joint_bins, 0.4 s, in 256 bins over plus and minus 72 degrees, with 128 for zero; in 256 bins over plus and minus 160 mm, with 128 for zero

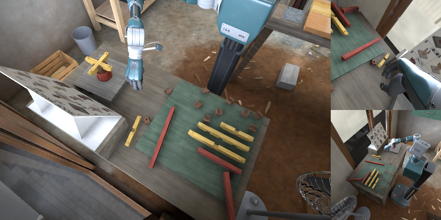R joints 78 73 -85 114 74 -49 17, 517 -235 995, 0 0 -100, 89 46 0, 18, tips 15 31 124, 24 64 125, 6 64 125, -10 40 65, -21 39 59. Torso joints 743. Base. Camera 862 174 1707, -38 -28 -88, -59 81 0

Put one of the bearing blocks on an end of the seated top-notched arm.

130 128 130 130 135 124 121 135 128 115 128 128 141 128 128 141 128 128 128 129 128 128 128 128 128 128 128
